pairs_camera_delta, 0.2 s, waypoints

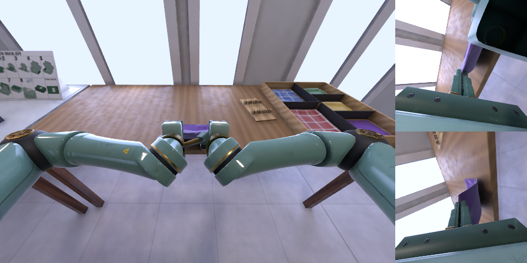R 50 4 456, -4 -25 97, -4 97 25, 2. L -61 4 454, 2 -26 97, 5 97 25, 2. Base. Head 0 42. Camera 449, 0 -74 -67

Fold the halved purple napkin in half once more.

R: position x=+1 y=-17 z=-24 rotation rx=-4.9 ry=+0.1 rz=+0.0 grip=-2 | L: position x=+0 y=-16 z=-25 rotation rx=-4.9 ry=+0.0 rz=+0.0 grip=-2 | base forward=+0 left=+0 turn_left=+0.0 | head pan=+0.1 tilt=+0.0
